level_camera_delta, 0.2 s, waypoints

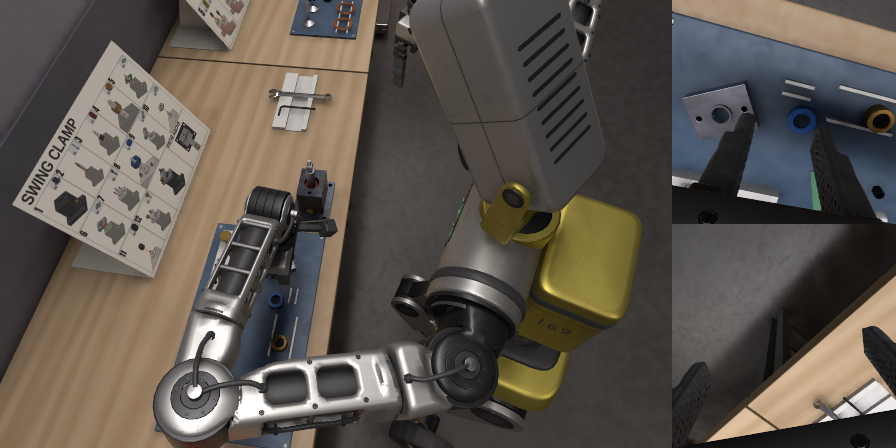R 150 664 765, 0 100 0, -65 0 -76, 110. L -113 784 360, 0 100 0, -11 0 -99, 42. Base. Camera 898, -2 87 50, 100 2 0

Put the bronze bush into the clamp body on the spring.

R501500500500500500500 L482542403500495500500 B500500500
